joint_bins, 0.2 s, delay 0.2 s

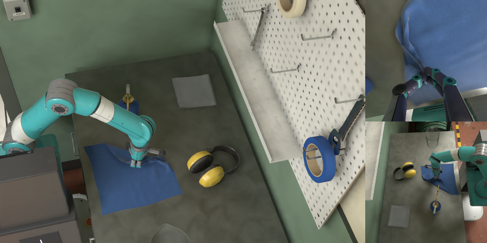R joints 108 28 101 -14 66 74, -42 -359 56, 9 6 -99, -92 39 -6, 0, tips 0 -6 122, 10 3 124, -10 4 123. Torso joints 509. Camera -935 -190 1629, 53 -19 -82, -26 -96 6

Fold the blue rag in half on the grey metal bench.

133 130 120 124 129 97 0 128 128 128 128 128 128 128 128 128 128
